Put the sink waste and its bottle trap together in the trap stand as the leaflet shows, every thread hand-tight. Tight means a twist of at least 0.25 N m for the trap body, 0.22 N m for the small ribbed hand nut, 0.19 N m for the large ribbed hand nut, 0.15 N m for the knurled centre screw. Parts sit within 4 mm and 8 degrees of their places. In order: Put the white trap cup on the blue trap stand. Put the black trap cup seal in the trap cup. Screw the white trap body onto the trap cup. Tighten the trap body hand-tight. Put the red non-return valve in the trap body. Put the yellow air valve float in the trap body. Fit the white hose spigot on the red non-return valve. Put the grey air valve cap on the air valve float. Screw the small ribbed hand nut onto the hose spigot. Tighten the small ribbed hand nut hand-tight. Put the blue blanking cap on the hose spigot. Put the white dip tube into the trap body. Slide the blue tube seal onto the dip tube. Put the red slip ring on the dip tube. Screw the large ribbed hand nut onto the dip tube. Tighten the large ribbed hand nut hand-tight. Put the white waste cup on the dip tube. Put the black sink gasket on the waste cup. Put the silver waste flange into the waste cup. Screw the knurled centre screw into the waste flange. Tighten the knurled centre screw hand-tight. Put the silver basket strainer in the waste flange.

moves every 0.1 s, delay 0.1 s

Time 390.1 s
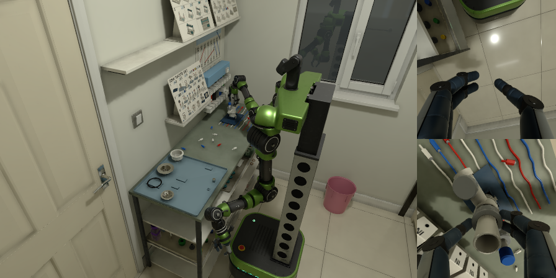C534 R556761775500600500555499417043t500470645i512530646m488530646e593740686 L522827470500600500568500427026t500522646i512479646m488479646e583774527

R500499498500473500500t500497500i500503500m500503500
R500499498500454500500t500497500i500503500m500503500
R500499498500439500500
R501499499500431501500
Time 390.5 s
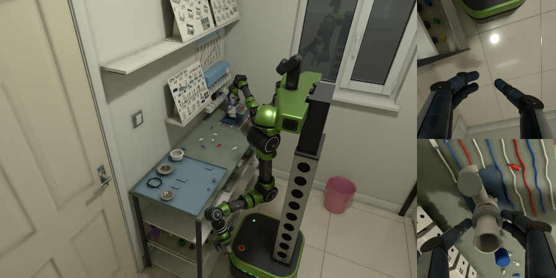C534 R556761775501600499573499432050t500466645i512533646m488533647e594738688 L521827470500600500568500427026t500522646i512479646m488479646e583774527

R500498499500428502500
R500497499500427502500t500499500i500501500
R500497498500427502500
R500497498500431502500
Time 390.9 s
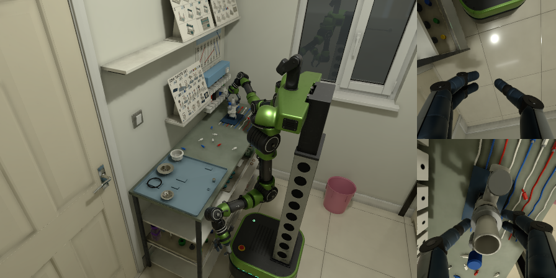C534 R557762775502600500600498501052t500465645i512534646m488534647e596729695 L522827470500600500568500427026t500522646i512479646m488479646e583774527

R499497497499449502500
hold
R500497497499487501500
hold
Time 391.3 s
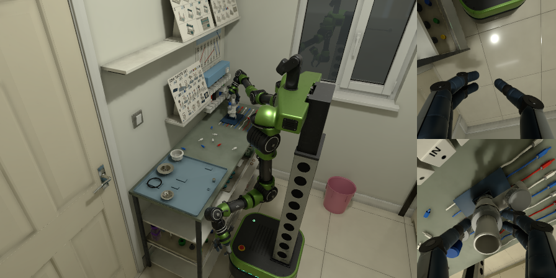C534 R556761775500600500581500558053t500464645i512535646m488534647e594713702 L521827470500600500568500427026t500522646i512479646m488479646e583774527

hold
hold
R500499498
Rt500504500i500496500m500496500
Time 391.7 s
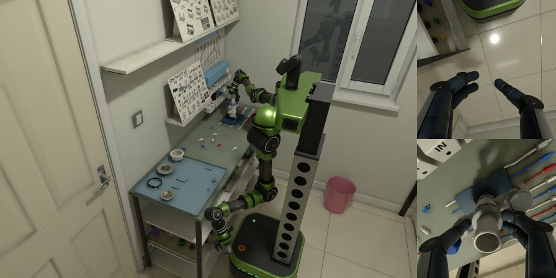C534 R556761775500600500579500562053t500464645i512535646m488534647e594712703 L522827470500600500568500427026t500522646i512479646m488479646e583774527

R500499498501502500500i500495500m500495500
R501499499501503500500t500504500m500495500
R501499499500504500500t500504500i500495500m500495500
R501499499500505500500t500502500i500498500m500498500
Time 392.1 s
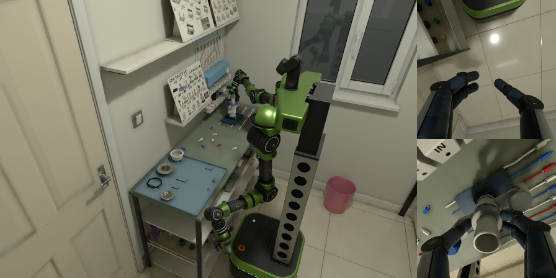C534 R556761775500600500580500560047t500468645i512531646m488531647e594713702 L522827470500600500568500427026t500522646i512479646m488479646e583774527

R500499498500508500500t500508499i500494499m500494499
R500499498500512500500t500514497i500490498m500490498
R500499499500514500500t500515496i500489497m500488497
R500499499500514500500t500515496i500487497m500486497
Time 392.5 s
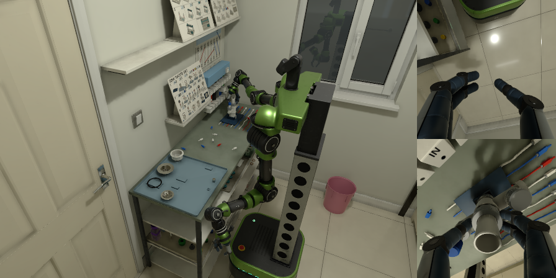C534 R556761775500600500584500554044t500469645i512530647m488530647e594715701 L522827470500600500568500427026t500522646i512479646m488479646e583774527

R500498499500514500500
R500498499500514500500
R501498499500511500500
R501498499501509500500
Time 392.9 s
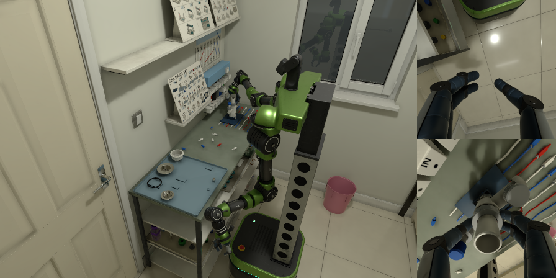C534 R556761775501600500591500541043t500470645i512530646m488530647e595719700 L522827470500600500568500427026t500522646i512479646m488479646e583774527

R501498498501506500500
R500498498500506500500
R500498498500505500500
R501498498500500500500
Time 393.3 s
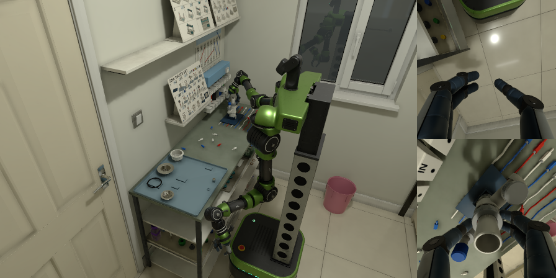C534 R556761775501600500594499533043t500470645i512530646m488530647e595722699 L522827470500600500568499427026t500522646i512479646m488479646e583774527

hold
hold
hold
hold
R500498499500509500500
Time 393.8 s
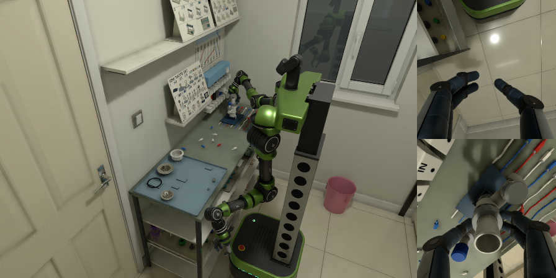C534 R556761775501600500594499534043t500470645i512530646m488530647e595722699 L522827470500600500568500427026t500522646i512479646m488479646e583774527

R500498499500518500500
R500498499500518500500
hold
hold
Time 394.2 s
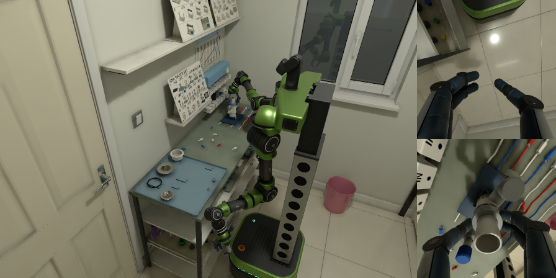C534 R556761775501600499598499520043t500470645i512530646m488530647e596725697 L522827470500600500568500427026t500522646i512479646m488479646e583774527

hold
hold
hold
R500498498501504500500
R500498498501507500500
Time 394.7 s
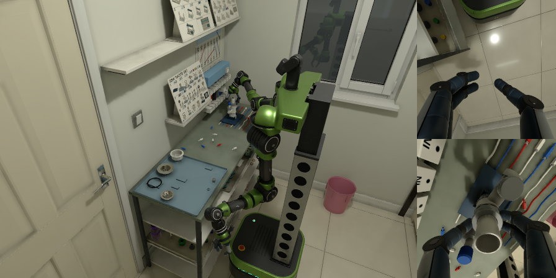C534 R556761775501600500598499518043t500470645i512530646m488530647e596725697 L522827470500600500568500427026t500522646i512479646m488479646e583774527

hold
R501498498500505500500
hold
hold
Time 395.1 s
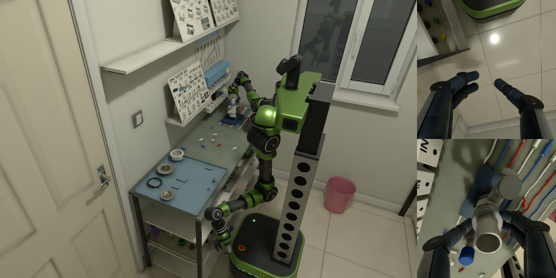C534 R556761775501600500599499513043t500470645i512530646m488530647e596727696 L522827470500600500568500427026t500522646i512479646m488479646e583774527

R500498499
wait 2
Rt500511498i500490498m500490498
Rt500504499i500497499m500497499
Rt500499500i500501500m500501500
Rt500498500i500502500m500502500
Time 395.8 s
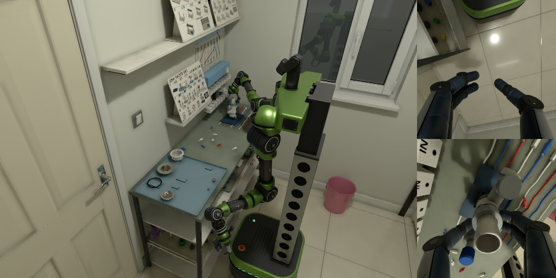C534 R556761775501600500599499512045t500469645i512531646m488531647e596727696 L522827470500600500568500427026t500522646i512479646m488479646e583774527

Rt500497500i500503500m500503500
R501499498t500496500i500504500m500504500
Ri500504500
Ri500502500
R501497499t500498500
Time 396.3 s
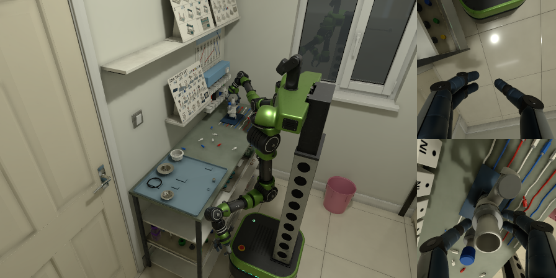C534 R556761775501600500599499511053t500465645i512535646m488535647e596727696 L522827470500600500568500427026t500522646i512479646m488479646e583774527

R501488499
R501477499
R500461499
R500451498
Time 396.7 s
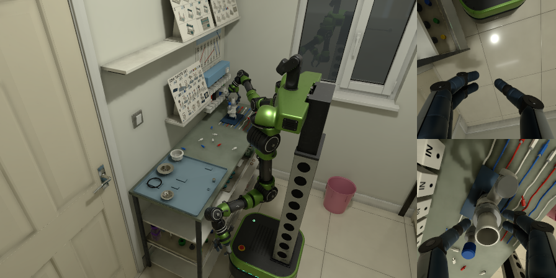C534 R556757775501600500599499511055t500464645i512536646m488536647e596726697 L522827470500600500568500427026t500522646i512479646m488479646e583774527

R500450498
R501456498500500501500
R501471498
R501484499
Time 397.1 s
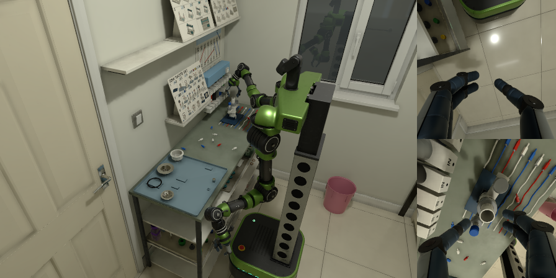C534 R556743775500600500599500511055t500464645i512536646m488536647e595721699 L522827470500600500568500427026t500522646i512479646m488479646e583774527

hold
hold
hold
hold
R499500493507497502500t500491501i500508500m500509500
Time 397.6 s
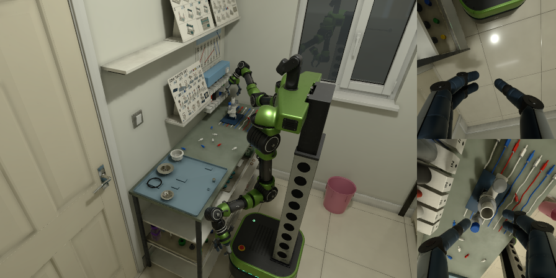C534 R556741775500600500599500511055t500464645i512536646m488536647e595719700 L522827470500600500568500427026t500522646i512479646m488479646e583774527

R498502486515493505500t500483501i500517500m500517500
R496506477527488509500t500479500i500521500m500521500
R494509470537485512500i500516500
R491514457543478512500
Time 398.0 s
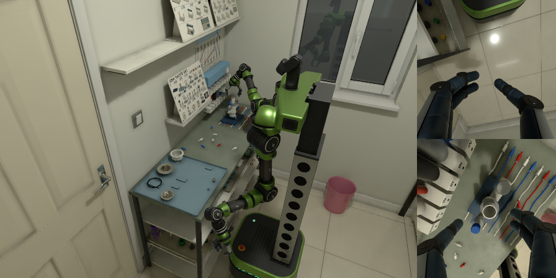C534 R555742772493598518598503519089t500446646i512552647m488553647e596728695 L522827470500600500568499427026t500522646i512479646m488479646e583774527

R487517444545471509500
R483521432545465503500
R480524424543461497500
R478526419541460491500
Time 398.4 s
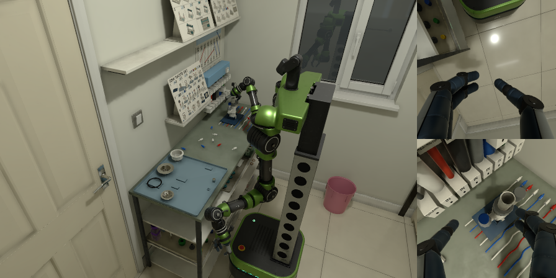C534 R550748756474578556587495548099t500441645i512558647m488558647e601755673 L522827470500600500568499427026t500522646i512479646m488479646e583774527

R476528416538459487500
R476529415534458483500
R475529414530458479500
R474528414527458475500
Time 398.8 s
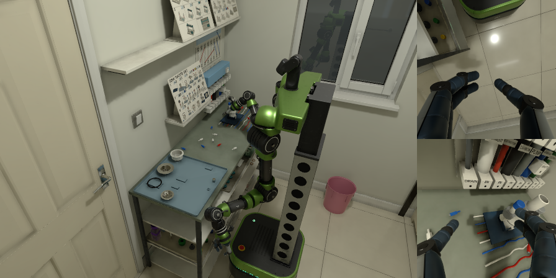C534 R542756731455557568556459572099t500441645i512558647m488558647e605770647 L521827470500600500568499427026t500522646i512479646m488479646e583774527

R474526415525458473500
R473525416525458473500
R473523418525458474500
R473521419526458476500
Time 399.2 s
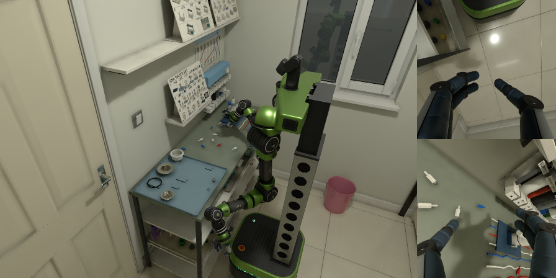C534 R533764704441554561507428569099t500441645i512558647m488558647e609774630 L521828470500600500568499427026t500522646i512479646m488479646e583774527

R473520421526458478500
R473518422527457480500
R472517423528457481500
R472516424529457483500
